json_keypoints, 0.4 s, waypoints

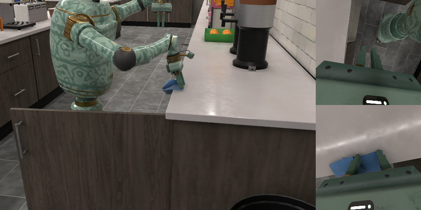R 552 -154 887, 30 0 -95, -2 -100 -1, 46. L 386 256 1106, 1 -29 -96, -100 0 -1, 14. Camera 659 -1584 1366, -14 91 -38, 99 16 1
{"right": {"points": [516.0, -153.8, 1001.4, 553.3, -121.2, 887.3, 551.7, -186.8, 886.9]}, "left": {"points": [385.4, 291.4, 1221.1, 369.0, 256.0, 1106.4, 403.3, 256.1, 1106.5]}}

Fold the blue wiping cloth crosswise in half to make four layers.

{"right": {"points": [506.5, -155.3, 998.3, 542.4, -122.7, 883.7, 541.4, -188.4, 883.5]}, "left": {"points": [385.2, 291.2, 1221.6, 368.8, 255.8, 1106.8, 403.1, 256.0, 1107.0]}}
